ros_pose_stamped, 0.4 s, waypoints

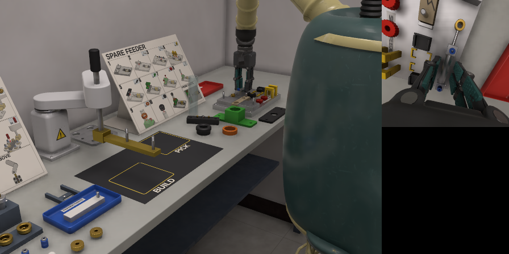R 641 -653 897, 0 0 -100, 100 -3 0, 32. Base. Camera -132 960 1449, 50 -78 -38, -84 -54 0
pose: {position: {x: 0.6414, y: -0.6531, z: 0.8974}, orientation: {x: -0.717, y: -0.697, z: 0.000, w: 0.002}}
gripper: {position: 0.0319}
base: {forward: 0.0000, left: 0.0000, turn_left: 0.000}

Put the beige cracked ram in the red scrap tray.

pose: {position: {x: 0.6188, y: -0.6119, z: 0.9458}, orientation: {x: -0.717, y: -0.697, z: 0.000, w: 0.002}}
gripper: {position: 0.0399}
base: {forward: -0.0001, left: 0.0000, turn_left: 0.000}
